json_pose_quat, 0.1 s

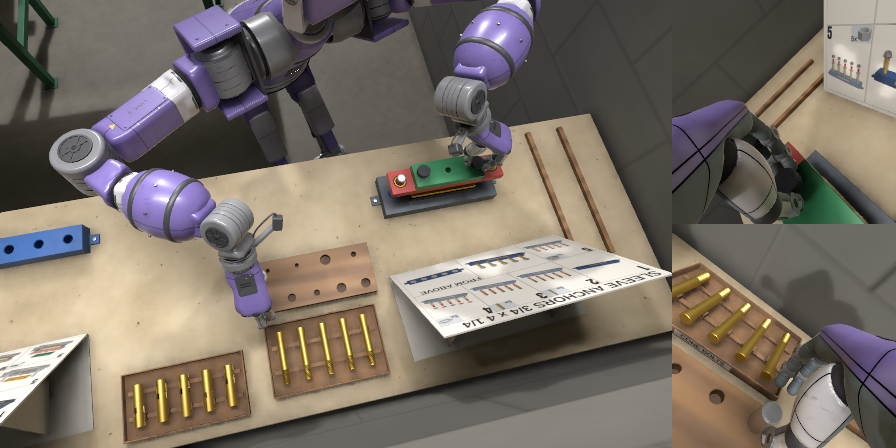R 504 -373 81, 0 0 -100, 94 -35 0, 41, tips 15 19 124, 24 75 125, 6 75 125, -10 40 66. L 519 172 138, 0 0 -100, -62 -78 0, 21, tips 15 -28 124, 24 -63 125, 6 -64 126, -10 -41 57. Base. Camera 657 -340 920, -23 21 -95, 56 82 4
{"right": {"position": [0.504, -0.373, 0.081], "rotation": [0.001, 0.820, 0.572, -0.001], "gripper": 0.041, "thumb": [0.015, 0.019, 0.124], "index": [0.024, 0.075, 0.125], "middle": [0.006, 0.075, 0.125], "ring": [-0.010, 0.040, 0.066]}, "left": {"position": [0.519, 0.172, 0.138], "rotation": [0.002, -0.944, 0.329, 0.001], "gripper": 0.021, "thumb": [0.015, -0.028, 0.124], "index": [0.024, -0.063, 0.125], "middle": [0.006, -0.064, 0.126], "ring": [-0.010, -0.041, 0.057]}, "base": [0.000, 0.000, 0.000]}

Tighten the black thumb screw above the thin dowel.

{"right": {"gripper": 0.042, "ring": [-0.010, 0.040, 0.065]}, "left": {"rotation": [0.002, -0.883, 0.469, 0.001], "gripper": 0.006, "thumb": [0.015, -0.043, 0.120], "index": [0.023, -0.057, 0.123], "middle": [0.006, -0.057, 0.123]}}
